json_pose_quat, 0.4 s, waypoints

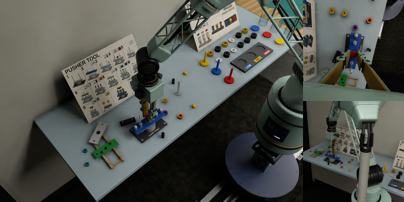R 653 -418 108, 0 0 -100, 0 100 0, 28. Base. Camera 1187 209 1197, -42 -48 -77, -75 66 0
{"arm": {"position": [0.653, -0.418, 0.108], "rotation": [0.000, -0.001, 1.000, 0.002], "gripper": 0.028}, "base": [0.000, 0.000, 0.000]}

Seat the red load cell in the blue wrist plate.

{"arm": {"position": [0.653, -0.419, 0.102], "gripper": 0.000}}
